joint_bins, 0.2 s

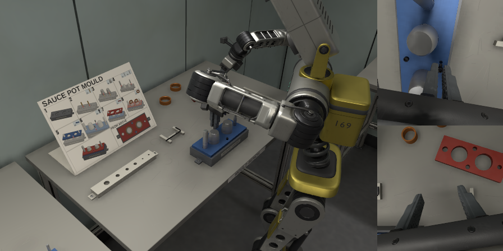R joints 62 74 -57 131 -118 88 66, 419 -302 185, 46 -10 -88, -21 -98 0, 60. L joints 103 0 -114 94 -78 65 151, 371 -58 94, 0 0 -100, 89 -45 0, 9. Torso joints 468. Base. Camera 76 1055 944, 28 -75 -60, -94 -35 1

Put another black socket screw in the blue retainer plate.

128 128 128 128 128 128 128 139 126 129 126 128 125 125 128 0 128 128 128 128
